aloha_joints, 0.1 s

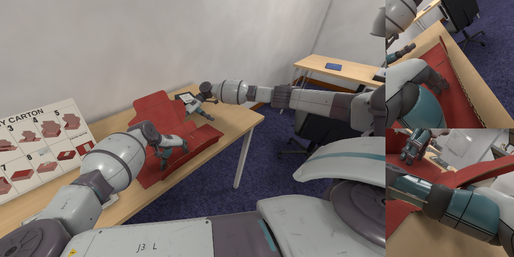R joints 94 26 -73 52 126 -67 -85, 867 -66 802, 0 33 -94, -4 94 33, 119, tips 155 8 42, 39 179 117, 6 190 126. L joints 103 57 -91 106 106 -49 -50, 652 166 839, 3 -3 -100, -8 100 -3, 119, tips 22 15 152, 30 -130 154, 6 -131 154. Torso joints 421. Base. Camera 144 453 1480, 62 -48 -62, -62 -78 -1
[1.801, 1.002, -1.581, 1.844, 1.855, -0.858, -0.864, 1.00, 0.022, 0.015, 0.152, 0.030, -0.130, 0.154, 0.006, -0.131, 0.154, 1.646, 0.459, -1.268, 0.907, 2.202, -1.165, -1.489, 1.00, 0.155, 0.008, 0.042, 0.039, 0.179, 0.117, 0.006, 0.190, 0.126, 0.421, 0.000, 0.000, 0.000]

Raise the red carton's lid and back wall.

[1.776, 0.984, -1.595, 1.814, 1.856, -0.850, -0.883, 0.92, 0.024, 0.003, 0.155, 0.030, -0.130, 0.154, 0.005, -0.133, 0.156, 1.637, 0.458, -1.281, 0.905, 2.243, -1.231, -1.568, 1.00, 0.155, 0.006, 0.041, 0.042, 0.174, 0.123, 0.006, 0.189, 0.126, 0.421, 0.000, 0.000, 0.000]
